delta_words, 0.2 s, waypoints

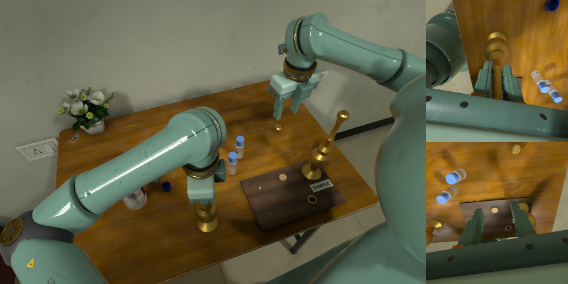R 182 477 470, 0 100 1, 90 0 44, 44. L -31 504 246, 0 100 0, -4 0 100, 18. Camera 678, -2 79 61, 100 2 0

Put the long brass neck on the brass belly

R away 1 L left 1 down 1 tipaway 0 close 18
